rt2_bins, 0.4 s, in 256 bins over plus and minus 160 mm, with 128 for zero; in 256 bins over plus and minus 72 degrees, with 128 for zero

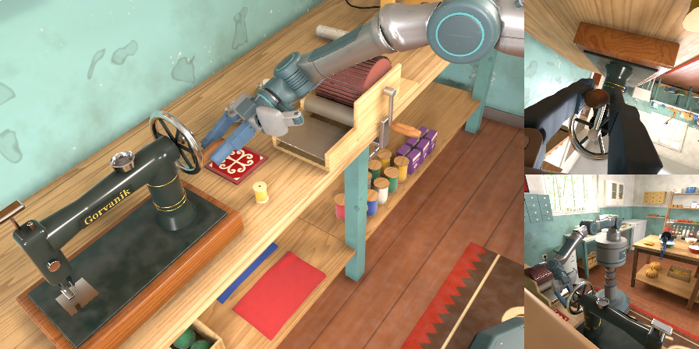R 350 -795 140, 89 -22 -40, 23 97 -4, 29. Camera 803 -161 772, -50 -55 -67, -65 75 -13

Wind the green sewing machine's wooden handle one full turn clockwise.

0 128 161 151 191 112 118 190
